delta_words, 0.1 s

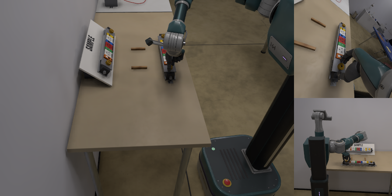R 123 686 911, 0 100 0, 24 0 97, 35, tips 15 22 124, 23 72 126, 6 71 125, -10 40 66, -21 39 59. Base. Camera 744, 1 70 71, 100 -2 0

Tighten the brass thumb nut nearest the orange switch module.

R right 1 down 1 away 1 ccw 25 close 1t500499500i500500500m500500500r500500500l500500500 B500500500
